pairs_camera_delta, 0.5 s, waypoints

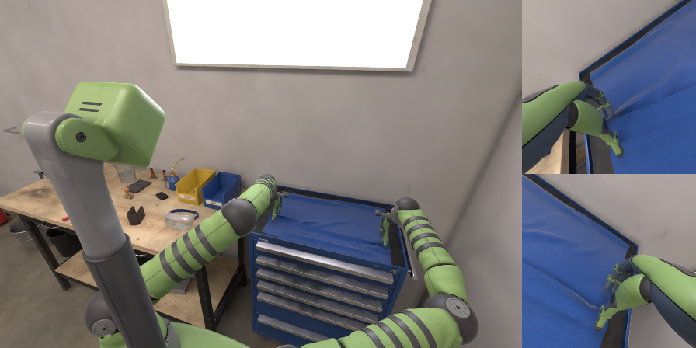R 536 282 1053, -2 91 42, 33 -39 86, 56, tips 15 6 146, 23 77 144, 6 77 144. L 70 203 1204, -2 91 42, -33 39 -86, 57, tips 15 -5 146, 23 -77 144, 6 -77 144. Camera 1761, -1 -88 -48

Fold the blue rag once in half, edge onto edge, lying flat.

R: position x=-2 y=+14 z=+20 rotation rx=+2.4 ry=+0.4 rz=-0.8 grip=+13 thumb thumb_x=+0 thumb_y=-7 thumb_z=-2 index index_x=+0 index_y=+6 index_z=+0 middle middle_x=+0 middle_y=+6 middle_z=+0 | L: position x=+20 y=+2 z=+44 rotation rx=+2.3 ry=+0.4 rz=-0.7 grip=+12 thumb thumb_x=+0 thumb_y=+7 thumb_z=-1 index index_x=+0 index_y=-6 index_z=+0 middle middle_x=+0 middle_y=-6 middle_z=+0
